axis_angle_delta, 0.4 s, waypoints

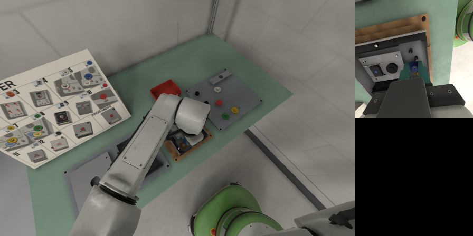R 595 39 21, 0 0 -100, -100 1 0, 24. Base. Head -34 64. Camera 493 160 541, 36 -25 -90, -57 -82 0

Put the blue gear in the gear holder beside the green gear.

position: 0.0 0.0 0.0; rotation: -0.46 -0.19 0.87 0.4; gripper: 1.2
base: 0.0 0.0 0.0
